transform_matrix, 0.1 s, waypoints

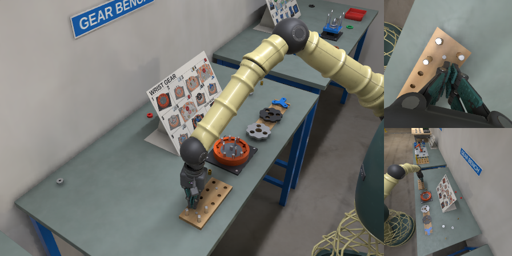R 752 167 44, 0 0 -100, 100 -5 0, 4. Base. Camera 569 972 1019, 18 -76 -62, -98 -22 -1
matrix: 0.049 0.999 0.003 0.752 0.999 -0.049 -0.001 0.167 0.000 0.003 -1.000 0.044; gripper: 0.004
base: 0.000 0.000 0.000

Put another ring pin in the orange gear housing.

matrix: 0.049 0.999 -0.005 0.752 0.999 -0.049 -0.002 0.168 -0.002 -0.005 -1.000 0.047; gripper: 0.000
base: 0.000 0.000 0.001
